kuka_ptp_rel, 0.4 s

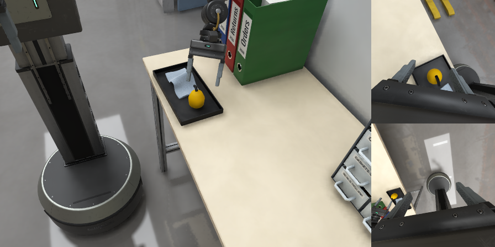R joints 150 -12 -136 77 -38 69 -172, 505 14 481, 0 0 -100, 0 -100 0, 110. L joints 18 111 -71 125 -1 6 -111, 326 503 138, 50 -35 -79, -57 -82 0, 85. Torso joints 815. Camera 1011 196 769, -62 22 -75, 34 94 0

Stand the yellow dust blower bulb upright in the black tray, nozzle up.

END
